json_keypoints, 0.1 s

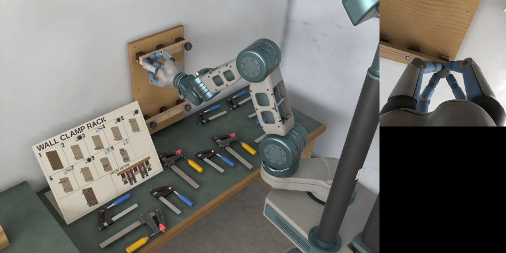R 741 237 413, 99 11 -1, -10 89 44, 24, tips 0 -18 156, 21 0 158, 0 25 156, -21 0 157. Base. Camera -404 855 1119, 65 -45 -61, -57 -83 0
{"arm": {"points": [621.9, 223.4, 414.0, 743.3, 217.5, 403.4, 739.0, 256.4, 422.8], "thumb": [0.0, -17.8, 156.2], "index": [21.0, 0.0, 157.9], "middle": [0.0, 24.9, 156.4], "ring": [-21.2, 0.0, 157.1]}, "base": [0.0, 0.0, 0.000]}

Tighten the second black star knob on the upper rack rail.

{"arm": {"points": [622.0, 223.3, 418.6, 742.3, 227.8, 407.1, 740.2, 246.5, 429.0], "thumb": [0.0, -8.5, 151.5], "index": [0.6, 0.0, 147.8], "middle": [1.0, 8.9, 149.4], "ring": [-3.1, 0.0, 148.4]}}
